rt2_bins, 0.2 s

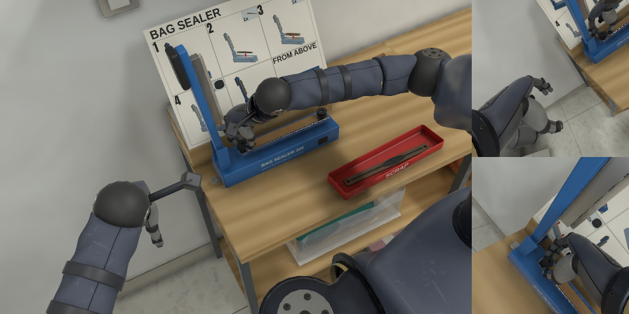R 580 96 89, 0 -1 -100, 94 33 0, 24, tips 14 28 124, 24 67 125, 6 67 124, -9 40 63, -21 39 57. L 398 357 183, 0 0 -100, -100 0 0, 70, tips 15 -5 124, 24 -89 125, 7 -89 125, -10 -40 66, -21 -39 60. Base. Camera -74 310 810, 64 -19 -74, -41 -90 -12

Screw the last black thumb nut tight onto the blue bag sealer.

0 129 128 128 128 129 198 198 129 130 128 128 126 128 128 127 129 127 128 130 128 128 130 128 128 128 128 128 128 70 128 128 128 128 128 128 128 128 128 128 128 128 128 128 128 128 128 128
